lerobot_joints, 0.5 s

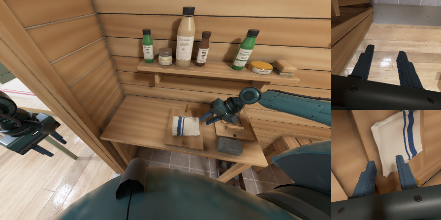R joints 49 80 -66 113 103 -51 43, 409 -280 81, 21 53 -82, 30 76 57, 33. L joints 105 75 -112 120 -90 82 -78, 373 327 130, 0 0 -100, -84 54 0, 39. Torso joints 306. Base. Head -12 46. Camera 108 -17 515, 68 -15 -72, -21 -98 0
{"right_j1.pos": 48.9, "right_j2.pos": 80.2, "right_j3.pos": -65.9, "right_j4.pos": 113.0, "right_j5.pos": 102.7, "right_j6.pos": -50.7, "right_j7.pos": 43.1, "right_grip.pos": 30, "left_j1.pos": 105.4, "left_j2.pos": 74.6, "left_j3.pos": -111.9, "left_j4.pos": 120.3, "left_j5.pos": -90.0, "left_j6.pos": 81.6, "left_j7.pos": -77.9, "left_grip.pos": 35, "t1.pos": 305.9, "forward.pos": 0.0, "left.pos": 0.0, "turn_left.pos": 0.0, "pan.pos": -12.0, "tilt.pos": 45.9}

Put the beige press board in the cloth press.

{"right_j1.pos": 49.6, "right_j2.pos": 81.0, "right_j3.pos": -65.1, "right_j4.pos": 112.9, "right_j5.pos": 103.4, "right_j6.pos": -53.4, "right_j7.pos": 39.7, "right_grip.pos": 34, "left_j1.pos": 105.4, "left_j2.pos": 74.6, "left_j3.pos": -111.9, "left_j4.pos": 120.3, "left_j5.pos": -90.0, "left_j6.pos": 81.6, "left_j7.pos": -77.9, "left_grip.pos": 35, "t1.pos": 305.9, "forward.pos": -0.1, "left.pos": 0.0, "turn_left.pos": 0.0, "pan.pos": -12.1, "tilt.pos": 45.9}
